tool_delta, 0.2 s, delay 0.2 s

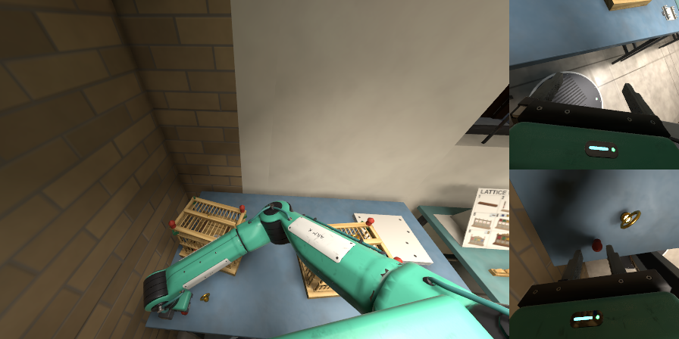R -258 747 144, -2 100 2, 100 2 -8, 44. L -24 725 -27, 60 69 41, 75 -32 -57, 110. Base. Head -10 40. Camera 812, 0 64 76, 100 0 0

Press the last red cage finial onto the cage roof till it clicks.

R499501506499498500500 L500500500 B500500500
